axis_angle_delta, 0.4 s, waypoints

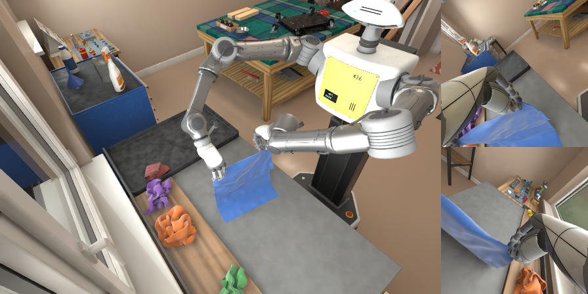R 700 -111 240, 0 1 -100, 5 100 1, 0, tips 18 44 133, 24 59 135, 6 58 134, -11 54 131. L 458 -97 254, 0 -2 -100, 4 100 -2, 0, tips 17 -41 135, 24 -54 136, 6 -53 136, -11 -52 131. Base. Camera 1027 448 1061, -37 -59 -72, -81 59 -7

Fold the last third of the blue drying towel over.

right position: -0.3 -1.9 -2.2; rotation: -0.13 0.05 -0.99 2.8; gripper: 0.0; thumb: 0.1 1.6 -0.7; index: -0.2 -1.2 -0.5; middle: 0.0 -0.4 -0.2; ring: 0.0 0.1 0.0
left position: -0.2 -1.4 -1.8; rotation: -0.12 -0.12 -0.99 2.8; thumb: 0.3 -2.5 -1.0; index: -0.3 1.3 -0.6; middle: -0.1 0.8 -0.5; ring: 0.0 0.0 0.0
base: 0.0 0.0 0.0
